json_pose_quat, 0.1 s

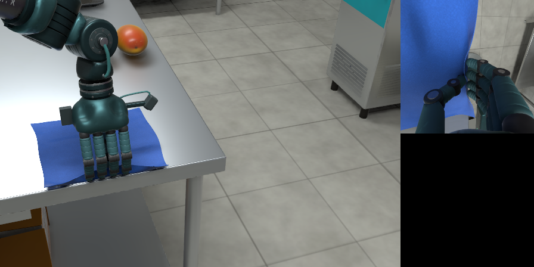R 258 -454 922, -26 0 -97, -97 0 26, 0, tips 0 -11 144, 35 7 147, 12 6 147, -12 6 147, -35 7 147. Camera -514 -343 1566, 75 -29 -59, -33 -94 4
{"arm": {"position": [0.258, -0.454, 0.922], "rotation": [0.091, 0.701, -0.701, -0.091], "gripper": 0.000, "thumb": [0.000, -0.011, 0.144], "index": [0.035, 0.007, 0.147], "middle": [0.012, 0.006, 0.147], "ring": [-0.012, 0.006, 0.147], "little": [-0.035, 0.007, 0.147]}}

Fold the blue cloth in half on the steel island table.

{"arm": {"position": [0.279, -0.454, 0.924], "rotation": [0.157, 0.689, -0.690, -0.158], "thumb": [0.000, -0.007, 0.145], "index": [0.035, 0.001, 0.147], "middle": [0.012, 0.000, 0.147], "ring": [-0.012, 0.000, 0.147], "little": [-0.035, 0.001, 0.147]}}
